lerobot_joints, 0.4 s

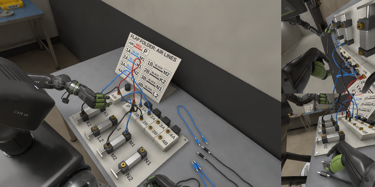R joints 26 86 -62 111 140 -58 -49, 230 -261 35, -59 42 -69, 58 82 0, 13, tips 15 27 124, 15 67 126, 7 43 74, -10 40 66, -22 39 59. L joints 35 72 -47 135 -79 22 71, 395 103 189, 82 -46 -34, 49 87 1, 11, tips 15 -28 124, 15 -66 125, 6 -43 74, -10 -40 66, -21 -39 60. Torso joints 419. Base. Camera 15 -342 826, 58 40 -71, 61 -79 6
{"right_j1.pos": 26.4, "right_j2.pos": 86.1, "right_j3.pos": -61.7, "right_j4.pos": 110.7, "right_j5.pos": 139.6, "right_j6.pos": -57.8, "right_j7.pos": -48.6, "right_grip.pos": 14, "right_thumb_x.pos": 14.8, "right_thumb_y.pos": 27.1, "right_thumb_z.pos": 124.0, "right_index_x.pos": 15.0, "right_index_y.pos": 66.9, "right_index_z.pos": 125.9, "right_middle_x.pos": 6.6, "right_middle_y.pos": 43.2, "right_middle_z.pos": 74.1, "right_ring_x.pos": -10.3, "right_ring_y.pos": 40.3, "right_ring_z.pos": 66.4, "right_little_x.pos": -21.5, "right_little_y.pos": 39.2, "right_little_z.pos": 59.4, "left_j1.pos": 35.1, "left_j2.pos": 71.9, "left_j3.pos": -47.4, "left_j4.pos": 135.4, "left_j5.pos": -78.8, "left_j6.pos": 22.3, "left_j7.pos": 71.1, "left_grip.pos": 12, "left_thumb_x.pos": 15.2, "left_thumb_y.pos": -28.2, "left_thumb_z.pos": 124.3, "left_index_x.pos": 15.2, "left_index_y.pos": -65.6, "left_index_z.pos": 125.1, "left_middle_x.pos": 6.5, "left_middle_y.pos": -43.4, "left_middle_z.pos": 73.8, "left_ring_x.pos": -10.2, "left_ring_y.pos": -39.9, "left_ring_z.pos": 65.8, "left_little_x.pos": -21.1, "left_little_y.pos": -39.1, "left_little_z.pos": 59.9, "t1.pos": 419.3, "forward.pos": 0.0, "left.pos": 0.0, "turn_left.pos": 0.0}

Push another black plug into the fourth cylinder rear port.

{"right_j1.pos": 25.3, "right_j2.pos": 84.9, "right_j3.pos": -62.4, "right_j4.pos": 109.8, "right_j5.pos": 138.9, "right_j6.pos": -56.7, "right_j7.pos": -49.8, "right_grip.pos": 14, "right_thumb_x.pos": 14.9, "right_thumb_y.pos": 26.9, "right_thumb_z.pos": 124.0, "right_index_x.pos": 14.9, "right_index_y.pos": 66.6, "right_index_z.pos": 125.9, "right_middle_x.pos": 6.5, "right_middle_y.pos": 43.3, "right_middle_z.pos": 74.2, "right_ring_x.pos": -10.3, "right_ring_y.pos": 40.3, "right_ring_z.pos": 66.6, "right_little_x.pos": -21.4, "right_little_y.pos": 39.2, "right_little_z.pos": 59.4, "left_j1.pos": 34.6, "left_j2.pos": 71.7, "left_j3.pos": -46.8, "left_j4.pos": 135.0, "left_j5.pos": -76.4, "left_j6.pos": 23.0, "left_j7.pos": 68.7, "left_grip.pos": 12, "left_thumb_x.pos": 15.2, "left_thumb_y.pos": -28.3, "left_thumb_z.pos": 124.3, "left_index_x.pos": 15.2, "left_index_y.pos": -65.4, "left_index_z.pos": 125.1, "left_middle_x.pos": 6.4, "left_middle_y.pos": -43.7, "left_middle_z.pos": 73.8, "left_ring_x.pos": -10.3, "left_ring_y.pos": -39.8, "left_ring_z.pos": 65.9, "left_little_x.pos": -21.2, "left_little_y.pos": -39.1, "left_little_z.pos": 60.0, "t1.pos": 419.3, "forward.pos": 0.0, "left.pos": 0.0, "turn_left.pos": 0.0}
